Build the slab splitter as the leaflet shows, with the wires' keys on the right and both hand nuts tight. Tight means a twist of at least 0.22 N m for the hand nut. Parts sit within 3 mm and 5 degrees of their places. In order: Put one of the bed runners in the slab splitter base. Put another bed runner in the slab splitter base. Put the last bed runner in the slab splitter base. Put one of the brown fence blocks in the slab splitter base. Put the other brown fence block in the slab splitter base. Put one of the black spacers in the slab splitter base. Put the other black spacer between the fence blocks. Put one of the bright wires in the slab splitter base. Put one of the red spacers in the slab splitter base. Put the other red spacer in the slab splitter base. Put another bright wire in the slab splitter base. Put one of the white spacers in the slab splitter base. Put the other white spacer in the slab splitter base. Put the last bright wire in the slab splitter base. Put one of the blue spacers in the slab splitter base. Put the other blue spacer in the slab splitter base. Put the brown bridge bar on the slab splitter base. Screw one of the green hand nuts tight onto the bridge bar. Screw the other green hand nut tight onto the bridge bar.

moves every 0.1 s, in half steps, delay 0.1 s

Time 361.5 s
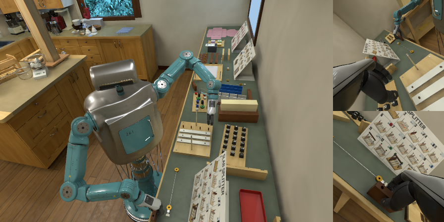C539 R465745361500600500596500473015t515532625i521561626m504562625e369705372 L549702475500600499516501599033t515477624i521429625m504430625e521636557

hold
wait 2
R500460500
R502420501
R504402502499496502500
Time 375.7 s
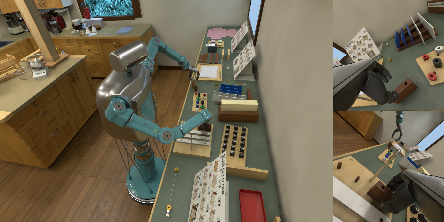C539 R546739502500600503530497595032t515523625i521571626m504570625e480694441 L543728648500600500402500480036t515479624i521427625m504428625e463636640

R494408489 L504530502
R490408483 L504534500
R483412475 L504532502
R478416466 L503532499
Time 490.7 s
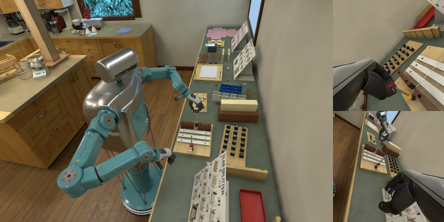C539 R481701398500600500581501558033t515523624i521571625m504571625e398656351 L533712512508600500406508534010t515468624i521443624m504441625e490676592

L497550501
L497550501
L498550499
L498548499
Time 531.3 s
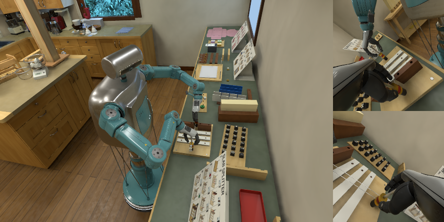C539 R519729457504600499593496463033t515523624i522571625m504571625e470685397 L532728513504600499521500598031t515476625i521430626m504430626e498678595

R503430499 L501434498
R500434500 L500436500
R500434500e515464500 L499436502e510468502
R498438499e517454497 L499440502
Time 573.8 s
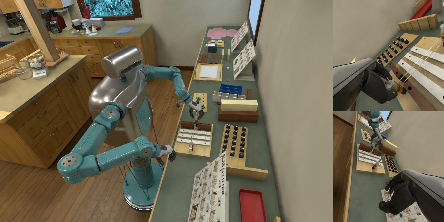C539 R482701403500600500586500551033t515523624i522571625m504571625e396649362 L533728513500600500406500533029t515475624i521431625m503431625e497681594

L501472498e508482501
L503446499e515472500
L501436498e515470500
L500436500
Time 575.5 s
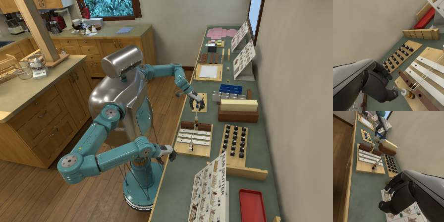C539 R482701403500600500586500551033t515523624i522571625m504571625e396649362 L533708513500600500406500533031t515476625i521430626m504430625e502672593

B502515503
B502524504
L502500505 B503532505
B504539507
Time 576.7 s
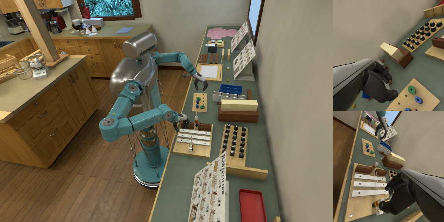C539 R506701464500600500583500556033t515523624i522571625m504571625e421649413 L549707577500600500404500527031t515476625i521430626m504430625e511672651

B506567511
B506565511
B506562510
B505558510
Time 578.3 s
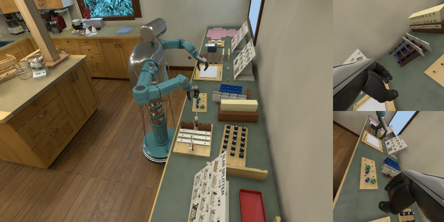C539 R530701538501600500577499564033t515523624i522571625m504571625e451649483 L563707654501600500402501518031t515476625i521430626m504430625e519672728

B518546519
B520553521
B522557523
B523559524
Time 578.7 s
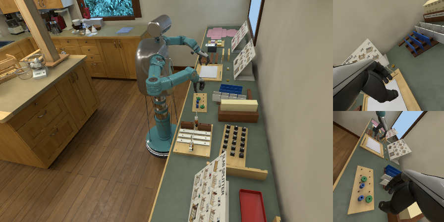C539 R545701564500600500573500568033t515523624i522571625m504571625e468649502 L571707683501600500401501512031t515476625i521430626m504430625e522672751

B523560524
B522558523
B521555522
B520550521
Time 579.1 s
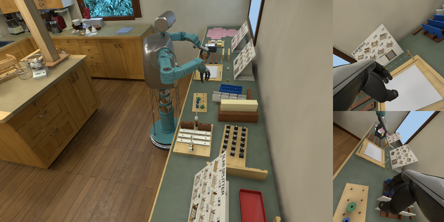C539 R561701598500600500568500573033t515523624i522571625m504571625e488649530 L577708718500600500400500505031t515476625i521430626m504430625e524672782

B517543518
B514534514
B510525510
B506516506
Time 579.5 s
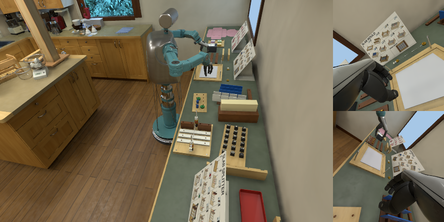C539 R570701622500600500564500577033t515523624i522571625m504571625e502649551 L581708742500600500400500499031t515476625i521430626m504430625e524672805

hold
hold
hold
hold
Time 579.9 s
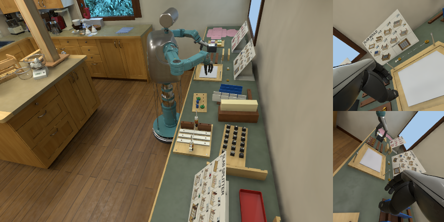C539 R571701624500600500563500577033t515523624i522571625m504571625e505649556 L581707745500600500400500499031t515476625i521430626m504430625e524672810

hold
hold
hold
hold
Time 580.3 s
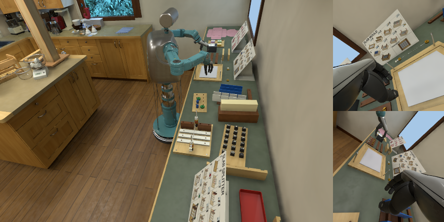C539 R571701624500600500563500577033t515523624i522571625m504571625e505649556 L581707745500600500400500499031t515476625i521430626m504430625e524672810

hold
hold
hold
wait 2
R536500518500496500500t500499500i500501500m500501500
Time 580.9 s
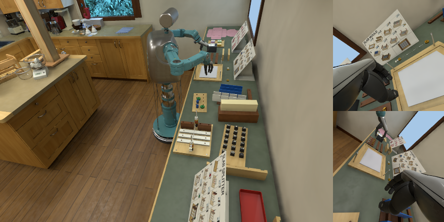C539 R571701624500600500563500577033t515523624i522571625m504571625e505649556 L581707745500600500400500499031t515476625i521430626m504430625e524672810

R572500534500490500500
R588502544500488500500
R583504546500488500500
R575506549500488500500
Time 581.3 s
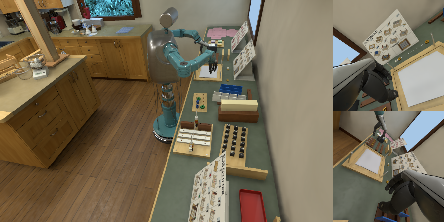C539 R583701630500600500559500581034t515522624i522572625m504571625e519656559 L581708745500600500400500499031t515476625i521430626m504430625e524672810

R574508550499488497500
R576510549499488497500
R575512549500490500500e574520555
R571518551500490500500e570516560
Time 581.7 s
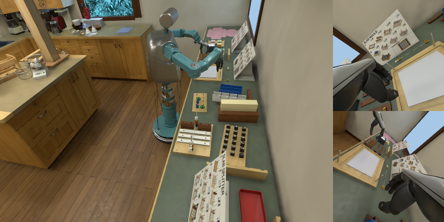C539 R599703641500600500551500586034t515522624i522572625m504571625e538664570 L581707745501600500400501499031t515476625i521430626m504430625e524672810

R569522557499488497500e565518564
R564530557499488497500e558520567
R561538556501488498500e550520569
R554548555501490498500
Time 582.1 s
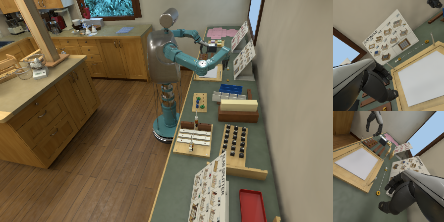C539 R614708652499600500544500590034t515522624i522572625m504571625e552668583 L581707745500600500400500499031t515476625i521430626m504430625e524672810

R548560554501490498500
R543570550501488498500
R537578545499488497500
R526584536499490497500
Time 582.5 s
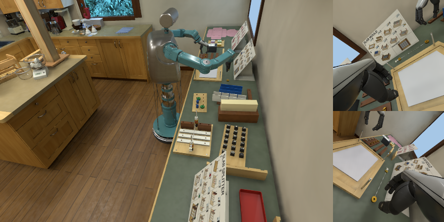C539 R624720664499600500536500593034t515522624i522572625m504571625e561673599 L581707745500600500400500499031t515476625i521430626m504430625e524672810

R516586527501490498500
R510590517501488498500
R508586512501488498500
R504556506
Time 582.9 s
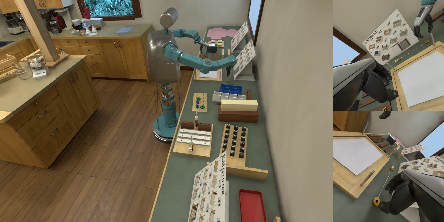C539 R629738670500600501528500596034t515522624i522572625m504571625e563681613 L581707745500600500400500499031t515476625i521430626m504430625e524672810

hold
R500500500498500499500
hold
R500500500
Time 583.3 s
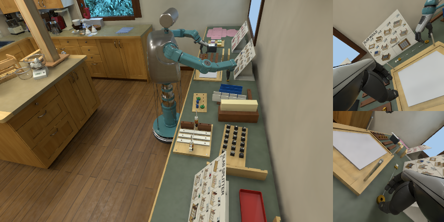C539 R629745671500600500525500597034t515522624i522572625m504571625e563683617 L581707745501600500400501499031t515476625i521430626m504430625e524672810

hold
hold
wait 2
R500508500
R500516500
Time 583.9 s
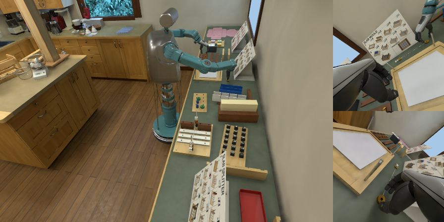C539 R629745671500600500525500597034t515522624i522572625m504571625e563683617 L581707745500600500400500499031t515476625i521430626m504430625e524672810

R500520500
R501520498
R501520498
R503518499
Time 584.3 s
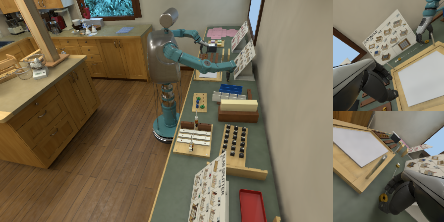C539 R629749671500600500525500597034t515522624i522572625m504571625e563684619 L581707745500600500400500499031t515476625i521430626m504430625e524672810

R503512499
hold
hold
Rt500502500i500498500m500498500
Rt500505500i500496500m500496500
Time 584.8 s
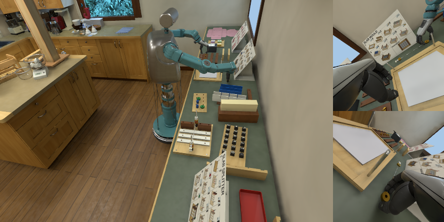C539 R629751671500600500525500597034t515522624i522572625m504571625e563685621 L581707745501600500400501499031t515476625i521430626m504430625e524672810

hold
Rt500504500i500495500m500496500
Rt500504500i500495500m500496500
Rt500504500m500496500
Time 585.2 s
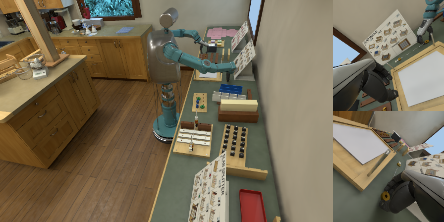C539 R629751671500600500525500597026t515526624i522568625m504567625e563685621 L581707745500600500400500499031t515476625i521430626m504430625e524672810

Rt500504500i500495500m500496500
Rt500504500i500495500m500496500
Rt500502499i499498499m499500500
Rt501510497i499495498m500498499
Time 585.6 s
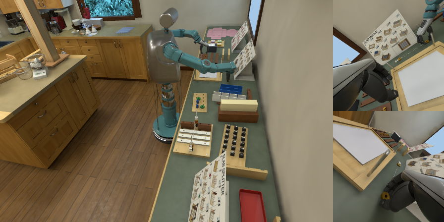C539 R629751671500600500525500597020t515528625i522563626m504563625e563685621 L581707745500600500400500499031t515476625i521430626m504430625e524672810

Rt501517495i499491497m500496498
Rt501514496i500492497m500497498
Rm500496499
R499496497i500491498
R498492495
R491492485500502500500t500512497
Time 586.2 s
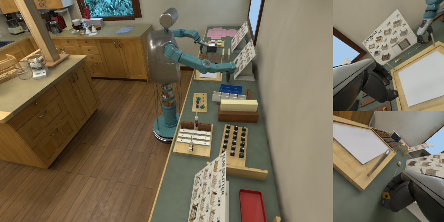C539 R629751670500600500525500597018t516531624i522563625m504564625e563685621 L581707745500600500400500499031t515476625i521430626m504430625e524672810

R483494475500504500500e488500449
R478498466500506500500t500513496i499491497m501495498
R477500463502506501500t501515495i499490496m501494497
R474502464502508501500t502517494i499489496
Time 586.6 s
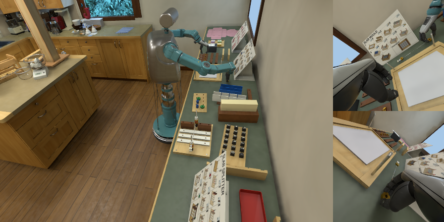C539 R626750666500600500527500596017t515531624i522563626m504564625e561685612 L581707745501600500400501499031t515476625i521430626m504430625e524672810

R474500464500508500500t502518494i499489496m500493497
R473500466500510500500t502516495i499490497m500494498
R472500470500510500500t501515496i499491497
R470500474500512500500t501512497i499493498m500495499
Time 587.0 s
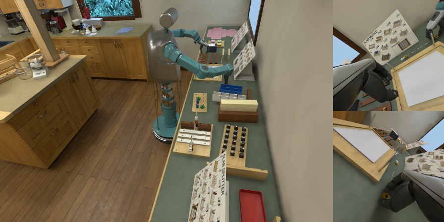C539 R621750658501600500533500594017t515531624i522562625m504563625e555686600 L581707745500600500400500499031t515476625i521430626m504430625e524672810

R470498474500514500500t501513496i499492497m500495498
R469498475501516503500t502515496i499491497m500494498
R469498477501518503500t502512497i499493498m500495498
R466500478500518500500
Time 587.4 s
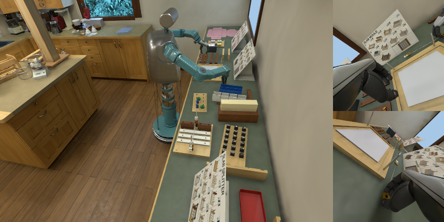C539 R615749652500600500543500590017t515531624i521562625m504563625e550686590 L581707745500600500400500499031t515476625i521430626m504430625e524672810

R468498479500518500500
R478498486502512501500
hold
R498500499
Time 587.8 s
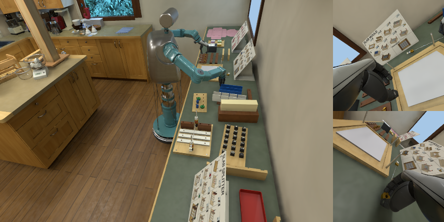C539 R608749648500600500553500584017t515531624i521563625m504563625e544684583 L581707745500600500400500499031t515476625i521430626m504430625e524672810

Re503492499
R500500500
hold
hold
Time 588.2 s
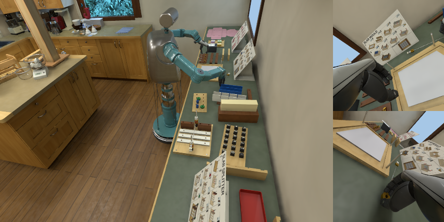C539 R608749648500600501554500584017t515531624i521563625m504563625e544683582 L581707745501600500400501499031t515476625i521430626m504430625e524672810

hold
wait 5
R485500489498512499500
R472500479498522499500
R465500476498524499500
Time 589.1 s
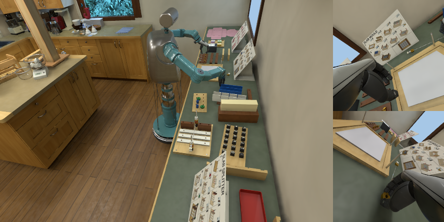C539 R607749648500600500556500583017t515531624i521563625m504563625e543683581 L581708745500600500400500499031t515476625i521430626m504430625e524672810

R463502479500522500500
R462502481500520500500
R461502480500518500500t501512497
R458502481500516500500
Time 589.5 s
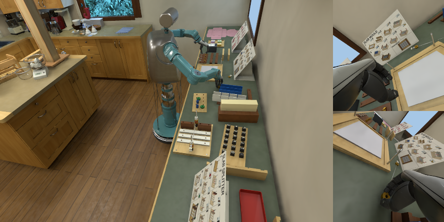C539 R599750643500600499569500572017t515531624i521563625m504563625e536682574 L581707745500600500400500499031t515476625i521430626m504430625e524672810

R460502482500514500500
R462502483500514500500
R463500486500516500500
R463500490500518500500
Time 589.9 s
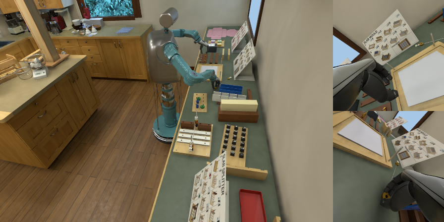C539 R591750639500600499577500564017t515531624i521563625m504563625e529680569 L581707745500600500400500499031t515476625i521430626m504430625e524672810

R466500493500516500500
R479500497500510500500
hold
R500500500
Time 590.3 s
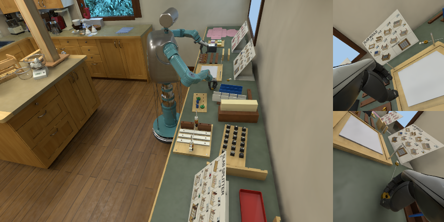C539 R584750637501600499583500555017t515531624i521563625m504563625e525680567 L581707745500600500400500499031t515476625i521430626m504430625e524672810

hold
hold
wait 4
R486500502502512501500
R473500506502522501500
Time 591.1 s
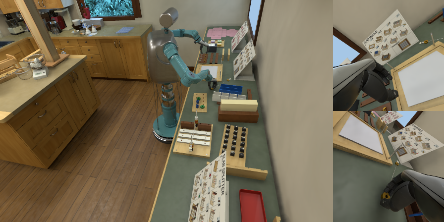C539 R584750637500600499583500555017t515531624i521563625m504563625e525680567 L581707745500600500400500499031t515476625i521430626m504430625e524672810

R467500509502528501500
R470498513500528500500
R471500516500528500500
R474500519500528500500
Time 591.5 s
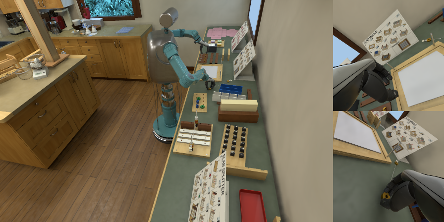C539 R578750639500600500592500539017t515531624i521562625m504563625e522682567 L581707745500600500400500499031t515476625i521430626m504430625e524672810

R477502523500528500500
R480500524500528500500
R484500526500528500500e509538528
R486498527500528500500
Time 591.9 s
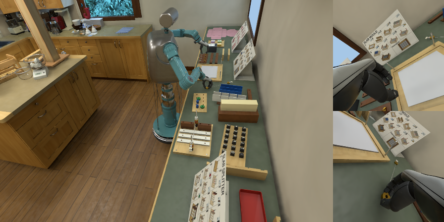C539 R573750644500600501598500519017t514531624i521562625m504564625e521690571 L581707745500600500400500499031t515476625i521430626m504430625e524672810

R487500529500526500500
R489500530500526500500
R491500531499526502500i500493498m501494497
R492500532499526502500
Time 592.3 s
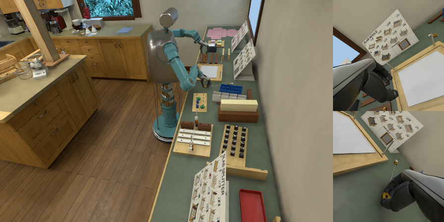C539 R570750650500600501600500499017t514531624i521562625m504564625e523699579 L581707745500600500400500499031t515476625i521430626m504430625e524672810

R494498532498524499500
R494500532498524499500
R494500532500524500500
R494500532500522500500
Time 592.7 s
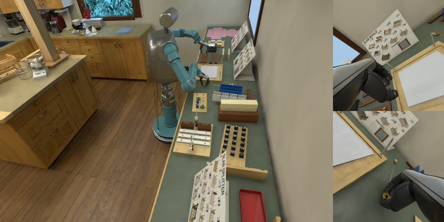C539 R569750656500600500598500481017t514531624i521562625m505564625e525708590 L581707745500600500400500499031t515476625i521430626m504430625e524672810

R497504521500514500500
R500506509
R500506500
hold
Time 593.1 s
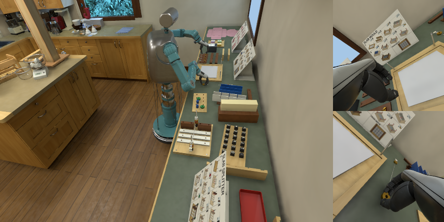C539 R568750661500600501595500470017t514531624i521562625m505564625e526712597 L581707745500600500400500499031t515476625i521430626m504430625e524672810

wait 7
Rt501507498i500496499m500497499
Rt500501500i500499500m500499500
Rt500499500i500501500m500501500
Rt500499500i500502500m500502500
Rt500498500i500502500m500502500
Rt500498500i500503500m500503500
Rt501493500i500507500m500507500
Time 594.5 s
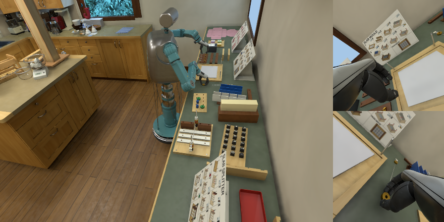C539 R568751661500600501596500471022t514528625i522564625m504566625e526712597 L581707745500600500400500499031t515476625i521430626m504430625e524672810

Rm500505500
hold
hold
Ri499501500
